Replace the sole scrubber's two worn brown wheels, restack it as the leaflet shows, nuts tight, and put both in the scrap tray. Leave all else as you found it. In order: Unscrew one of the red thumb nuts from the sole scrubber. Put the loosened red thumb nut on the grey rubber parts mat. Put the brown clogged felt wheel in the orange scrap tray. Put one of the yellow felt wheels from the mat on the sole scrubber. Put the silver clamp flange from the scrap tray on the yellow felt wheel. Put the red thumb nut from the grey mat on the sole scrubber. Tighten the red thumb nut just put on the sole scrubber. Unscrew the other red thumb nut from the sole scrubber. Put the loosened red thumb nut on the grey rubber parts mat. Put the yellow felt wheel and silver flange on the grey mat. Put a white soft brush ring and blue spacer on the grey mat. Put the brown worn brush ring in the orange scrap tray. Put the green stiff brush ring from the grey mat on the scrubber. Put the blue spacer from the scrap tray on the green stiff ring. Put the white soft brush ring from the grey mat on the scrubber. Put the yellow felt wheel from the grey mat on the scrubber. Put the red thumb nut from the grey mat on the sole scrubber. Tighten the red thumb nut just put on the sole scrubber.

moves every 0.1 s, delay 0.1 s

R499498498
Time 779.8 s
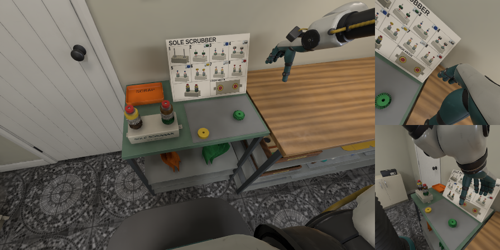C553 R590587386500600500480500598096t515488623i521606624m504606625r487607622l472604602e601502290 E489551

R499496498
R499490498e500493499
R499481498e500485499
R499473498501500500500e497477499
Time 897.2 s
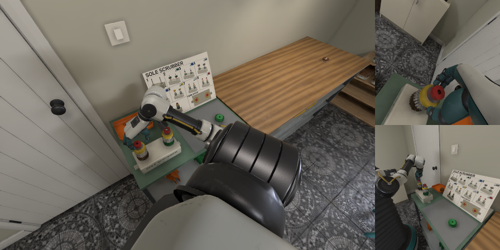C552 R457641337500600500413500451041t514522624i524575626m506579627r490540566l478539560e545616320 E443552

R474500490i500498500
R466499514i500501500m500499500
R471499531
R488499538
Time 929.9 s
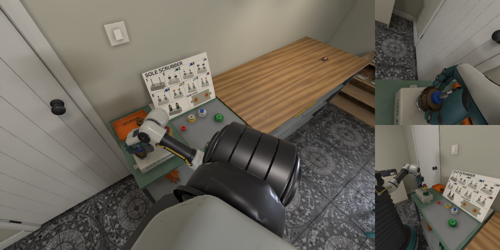C552 R452654339500600500400500498049t515514625i524577625m506578625r490540560l479539555e539628298 E443552

R499446500i499493499r500501497l500501498
R498454503499501499500
R494468510499504499500
R487484520499507500500t500513498r500501499l500501499
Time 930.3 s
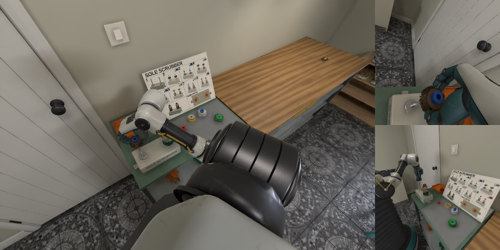C552 R451634340500600500400500499049t516514625i524577625m506578625r490541557l478540552e538624310 E443552

R479498532500511500500
R474507541500513500500
R471510545500514500500t501512499r500501499l500501499
R472512547501514500500
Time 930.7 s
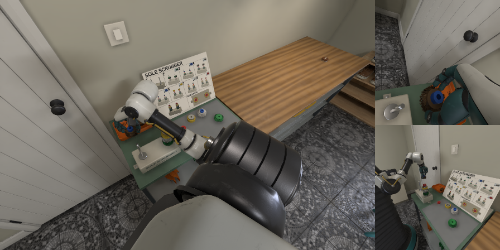C552 R443634354500600499401501514048t515514624i524577625m506578625r490542557l478541551e527623314 E443552

R474512547501514500500
R475514547501515500500
R474517546501515500500
R475522542502514500500
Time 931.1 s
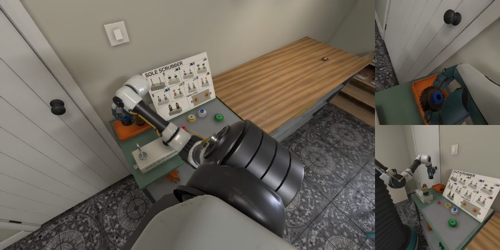C552 R433640373501600498406501534049t515513625i524577625m506577625r490542556l478542551e513620317 E443552

R477528538502514500500
R480535533502515501500
R485542526501515501500
R490545518501513500500
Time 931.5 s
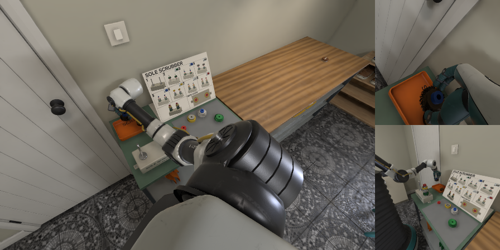C552 R424652388500600498414501551049t515513625i524576625m506577625r490543556l478542551e499615319 E443552

R495539510502511500500
R497527503502508500500
R499514500
hold
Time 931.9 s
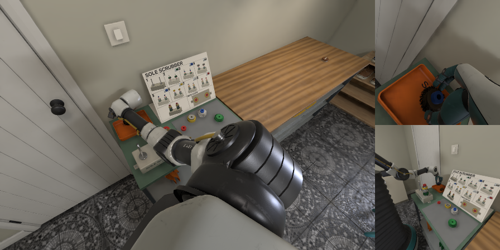C552 R422667392501600499422501563049t515513625i524576625m506577625r490543556l478542551e493613317 E443552

hold
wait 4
R501497499
hold
hold
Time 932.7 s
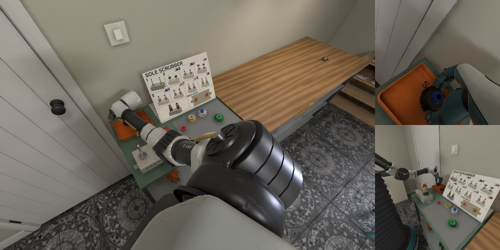C552 R421667392500600499422501563049t515513625i524576625m506577625r490543556l478542551e492613317 E443552

hold
R500516499
R500532500
R500531499
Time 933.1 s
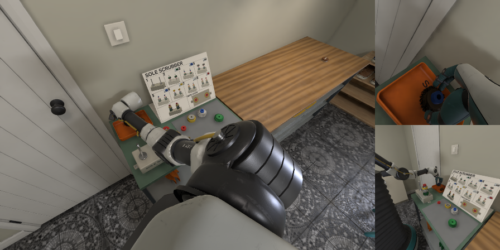C552 R421671393500600499422501563049t515513625i524576625m506577625r490543556l478542551e492612318 E443552

R499514499t500510499i499495500m500496499
R499504498t500503500i500498500m500499500
R500502497t500499500i500501500m500501500
R500500498t500497500i500503500m500503500
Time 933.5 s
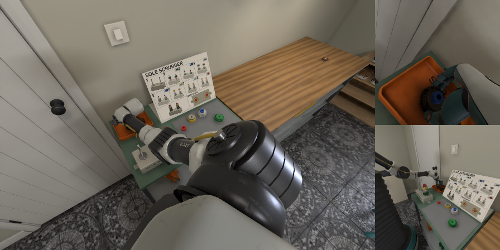C552 R421678393500600499422501563050t515513625i524577626m506578626r490543556l478542551e489610318 E443552

Rt500495500i500505500m500505500
R500498499t500490500i500512500m500511500r500500503l501498503
Rt500493500i500510500m500509500r500499504l501497505
Rt500497500r500498507l500499503
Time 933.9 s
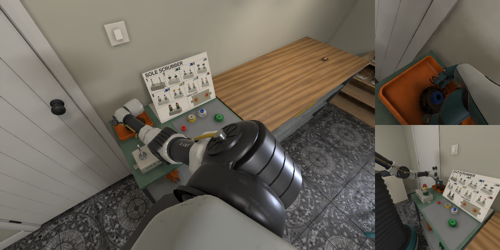C552 R421679393500600499422501563067t515505625i524586626m506587626r490542558l478541552e489610318 E443552

R500497498m500501500r500499504l500499505
R501485498r500500503
R501470497r500500502l501499504
R504455499500499500500
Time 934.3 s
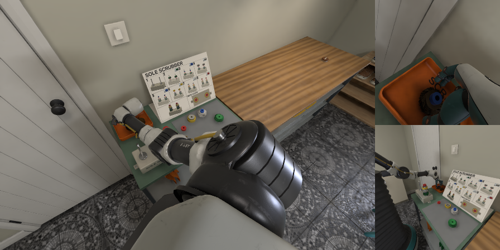C552 R421676392500600500422501563071t515504625i524590625m506590626r490541563l478539558e489611317 E443552

R509447501500498500500r500500502
R518446505500497500500r500500502
R527450509500497500500
R538460513499496500500
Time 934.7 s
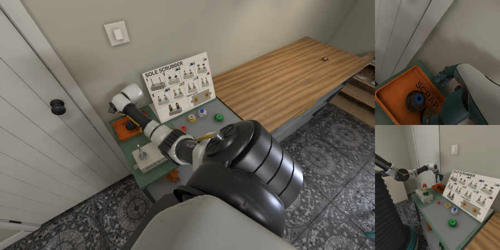C552 R426656394500600500420500561071t515504625i524590625m506589626r490541566l479539560e496613319 E443552

R547469517499496500500
R552479519500497500500
R553488519500497500500
R553495519499497500500
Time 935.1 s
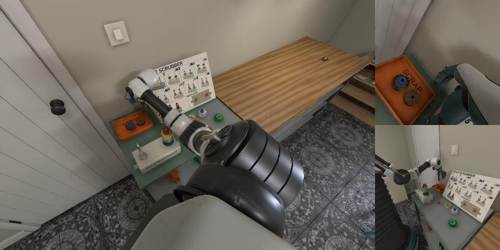C552 R444646401500600500418500557071t515504625i524590625m506589626r490541566l479539560e513613327 E443552

R555499520499497500500
R555502519500497500500
R556505518500496500500
R556507518500497500500
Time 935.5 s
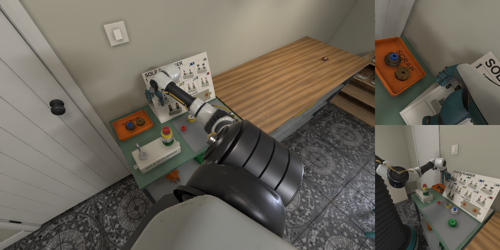C552 R465646409500600500415500553071t515504625i524590625m506589626r490541566l479539560e535606335 E443552

R556508518500497500500
R554508518500497500500
R554508518500497500500
R554508516500497500500
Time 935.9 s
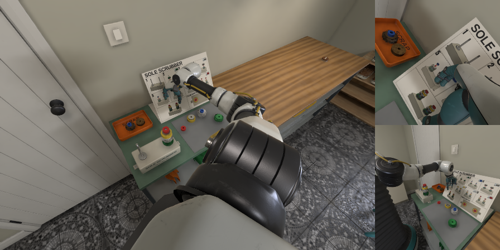C552 R487650417500600500413500549071t515504625i524590625m506589626r490541566l479539560e552594339 E443552

R556508512500497500500
R555509506500497500500
R555510501500497500500
R554512494500497500500
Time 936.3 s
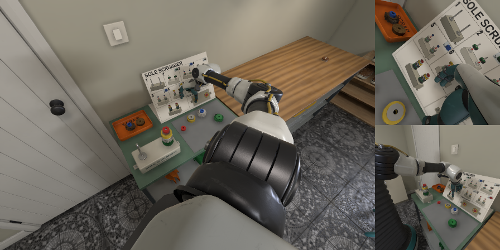C552 R509655421500600500411500545071t515504625i524590625m506589626r490541566l479539560e561583341 E443552

R554514489500497500500
R553515483500497500500
R552516479500497500500
R550516476499497500500
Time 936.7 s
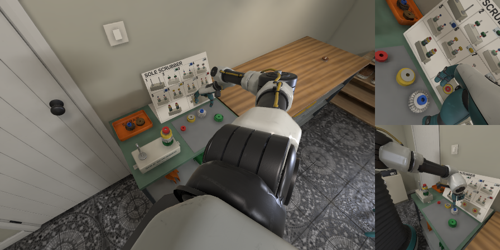C552 R531661418500600500409500541071t515504625i524590625m506589626r490541566l479539560e567573342 E443552

R548517476499497500500
R539518480500497500500
R527519485
R513513491499498500500
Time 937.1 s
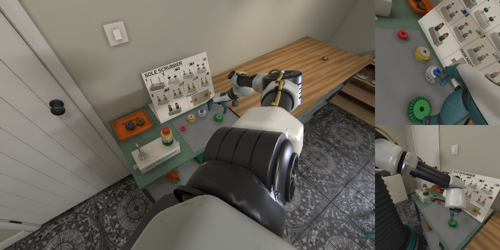C552 R549669410500600500407500538071t515504625i524590625m506589626r490541566l479539560e571571340 E443552

R504504495
R499498497
hold
hold
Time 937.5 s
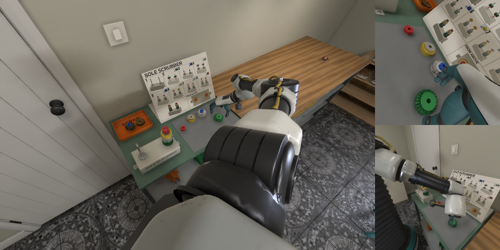C552 R552672409500600499407500537071t515504625i524590625m506589626r490541566l479539560e570576339 E443552

hold
hold
R497496497
hold
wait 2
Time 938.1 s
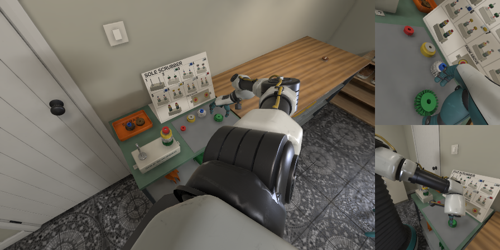C552 R551672409500600499407500537071t515504625i524590625m506589626r490541566l479539560e570576339 E443552

R501507499
R503516499t500504500i500495500m500495500
R501518497
R499509497t500509500i500490500m500490500
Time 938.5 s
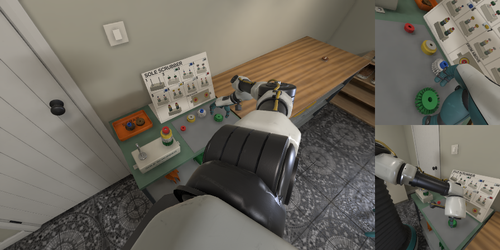C552 R552675409500600499407500537069t515505625i524588626m506588626r490541566l479539560e568581338 E443552

R498503497t500510500i500495500m500495500
R497500497t500509500i500495500m500495500
Rt500503500i500496500m500496500
Rt500500499i499498500m500498500
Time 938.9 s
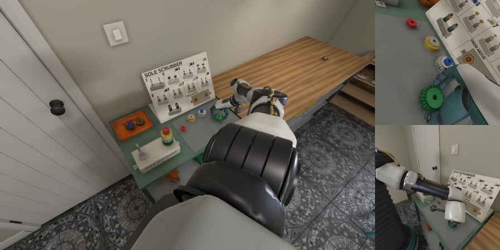C552 R552679409500600499407500537051t515514625i524581626m506580626r490541566l479539560e565585338 E443552

Rt501506499i499497500m500497499r500500498l500501498
Rt501511498i499496499m500495498r500500497l501500497
R499497497t501511499l501500497
Rt501512499i500493499m500493499r500500497l501500497
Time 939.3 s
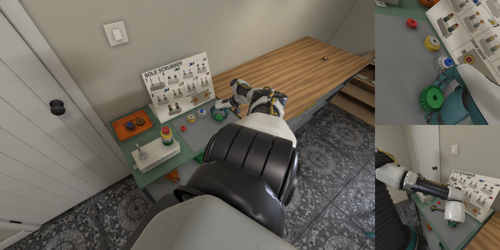C552 R552679409500600499407500537050t515514624i524579625m506579625r490541564l479539558e565586338 E443552

Rr500500497
R497488498t500511499l500500498
R494474498501499500500t500512499r499500497l500500498
R484463497501497500500
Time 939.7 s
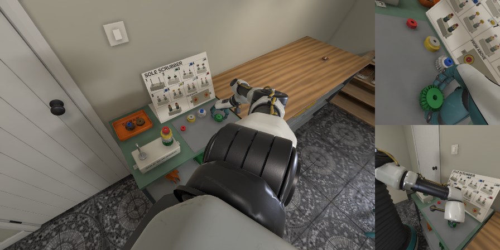C552 R552678409500600499407500537049t515514624i524578625m506578625r491541561l479539555e566584338 E443552

R468460495500495500500r500501497l500501498
R453465493500494500500
R446471492500494500500
R444476491499494500500i499495500m500494499r499501498l500501499
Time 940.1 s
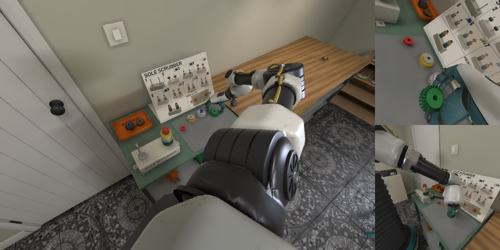C552 R541665408500600500405500531049t515514624i524578625m506578625r490541558l479540552e570565343 E443552

R443477492499493500500
R443477493500493500500
R444477492500494501500
R445477491500494501500
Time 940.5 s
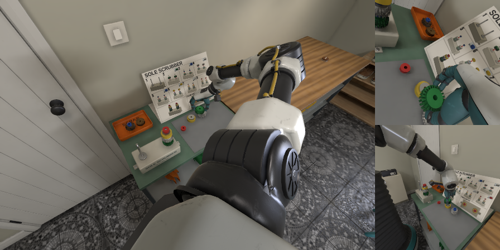C552 R519657405501600499403501522049t515514624i524579626m506578626r490542556l478541551e566557346 E443552

R444476490500494501500
R444476488501494500500
R445477484501494500500
R449479476501494500500
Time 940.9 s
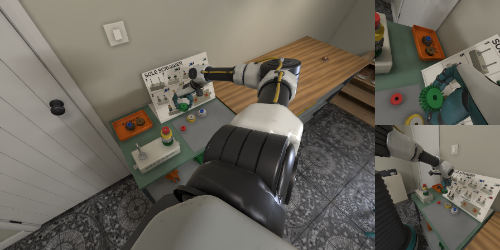C552 R497648402500600499401500514049t515514624i524579626m506578626r490542556l478541551e567567344 E443552

R453478468501494500500
R459478460500494500500
R466479454500494500500
R471479449500494500500
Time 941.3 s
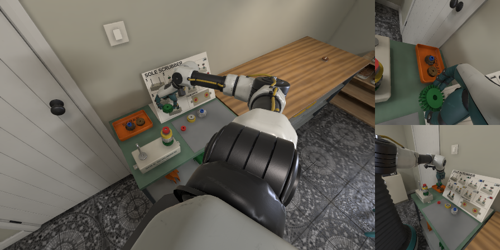C552 R478640390501600500400501506049t515514624i524579626m506578626r490542556l478541551e564578342 E443552

R474479448500495500500
R475480449500496501500
R474481451
R474482450499499500500
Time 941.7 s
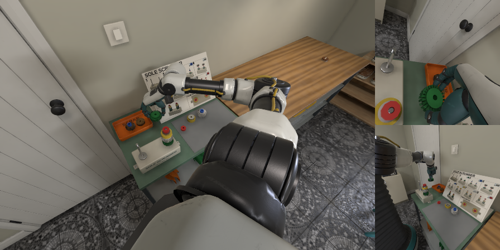C552 R467632370500600500400500499049t515514624i524579626m506578626r490542556l478541551e565579342 E443552

R474484449
R474488449
R476497454500500500500
R480506461
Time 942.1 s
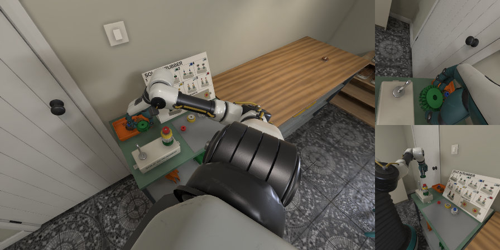C552 R457626351500600500400500498049t515514624i524579626m506578626r490542556l478541551e554602332 E443552

R486517472
R491523482
R497519492
hold
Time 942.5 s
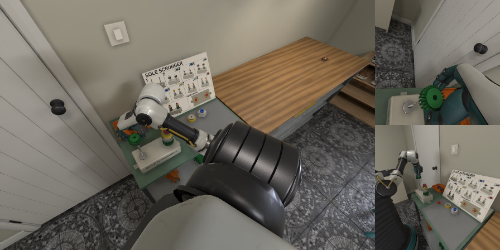C552 R452632339500600500400500498049t515514624i524579626m506578626r490542556l478541551e538622313 E443552

hold
hold
hold
hold
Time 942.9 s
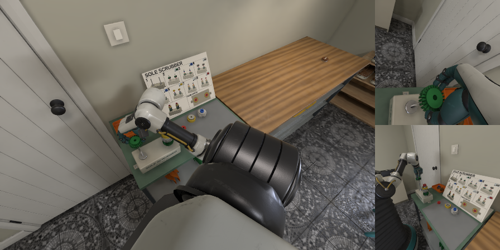C552 R452634339500600500400500498049t515514624i524579626m506578626r490542556l478541551e538624310 E443552

hold
R499500500
Rt502512498i500494499r500501499l500501499
hold
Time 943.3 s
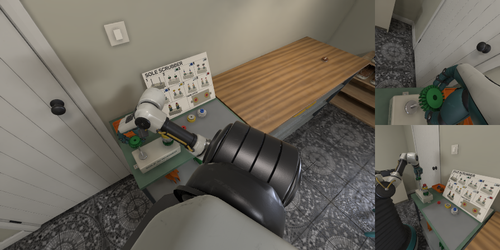C552 R452634339500600500400500498049t515514624i524579626m506578626r490542556l478541551e538624311 E443552

hold
R498501499
R498502500
R498503500
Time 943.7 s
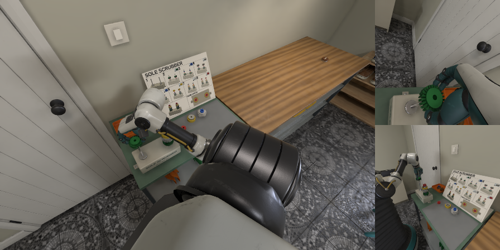C552 R451635339500600500400500498049t516514624i524578625m506578626r490543555l478542550e538624310 E443552

R499502500
R500502499
R500502499
R499503499
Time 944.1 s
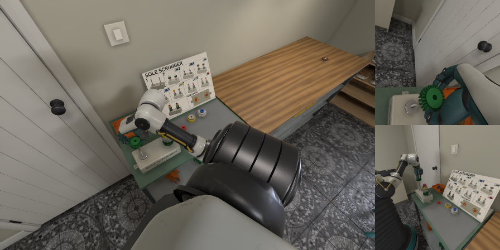C552 R451636339500600500400500498049t516514624i524578625m506578626r490543555l478542550e538624310 E443552

R499503499t500512499
R499502498
hold
hold
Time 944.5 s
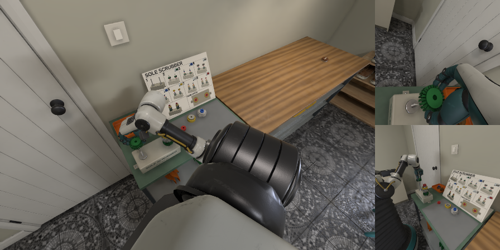C552 R451637339500600500400500498049t516514624i524578625m506578626r490543555l478542550e538624309 E443552

hold
R500511500
R500525500
R500539499
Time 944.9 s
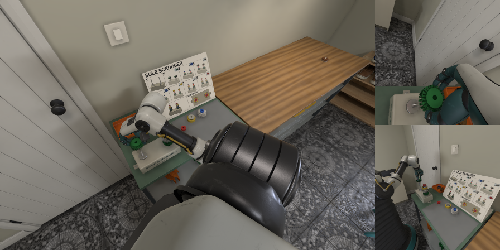C552 R451640340500600500400500498049t516514624i524578625m506578626r490543555l478542550e538625308 E443552

R499544499
R499542498
R500536498
R500523499
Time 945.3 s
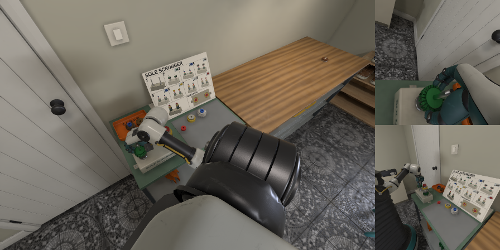C552 R451657339500600499400500498049t515514624i524578625m506578626r490543555l478542550e538628300 E443552

R499511499t501509499i499496500m500496499
R498504499t500503500i500499500m500498500
R499502499t500499500i500501500m500501500
Rt500497500i500503500m500503500
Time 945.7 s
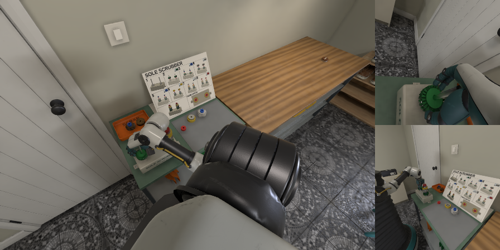C552 R451663339500600500400500498050t515513624i524579625m506578626r490543555l478542550e538629296 E443552

Rt500495500i500505500m500505500
Rt500490500i500510500m500511500r500499504l500498504
Rt500493500i500508500m500509500l501497504
Ri499504500r500498506l500499504
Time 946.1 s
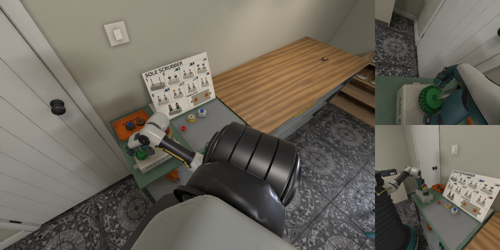C552 R451663339500600500400500498066t515506625i524587626m506587626r490542558l478541553e538629296 E443552

Rr500499503l500500502
Rl500500502
R500499500r500500502
Rl501500502
Rr500500502
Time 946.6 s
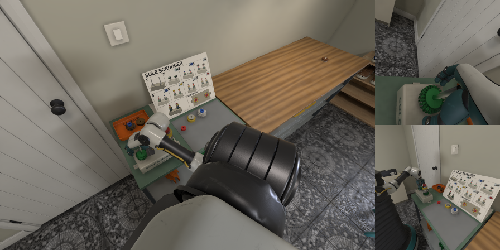C552 R451663340500600500400500498071t515504624i524589626m506590626r490541562l478540556e538629297 E443552

Rr500500502l501500502
Rr500500502
Rr500500502
R499491499l500499501
R499476500
R500459500
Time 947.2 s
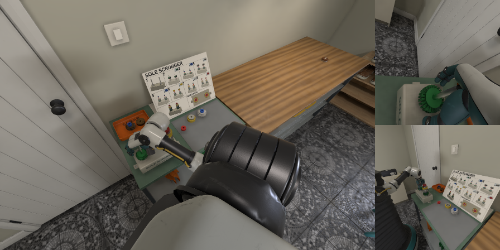C552 R452662340500600500400500498071t515504624i524589626m506590626r490540566l479539559e538629297 E443552

R500446499
R499443499500501500500t500503500i500499500m500499499
R497448500500503500500t500508500i500497500m500496499r500500498l501501499
R492463509500505500500t500505500i500496500m500495500r500499500l501500500
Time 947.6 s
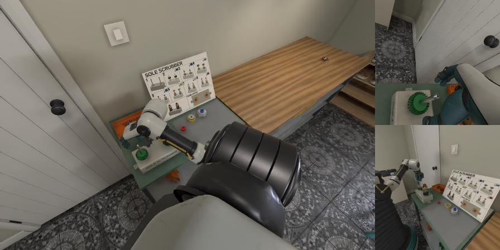C552 R452643340500600500400500498070t515504624i524589626m506590625r490540566l478539559e539626305 E443552

R484481522500508499500t500505500i500496500m500495500r500500501
R478499535499511499500t500504500i500496500m500495500r500500501l500500501
R474512542499514500500t500504500i500495500m500495500
R474520546500515500500t500504500i500495500m500495500
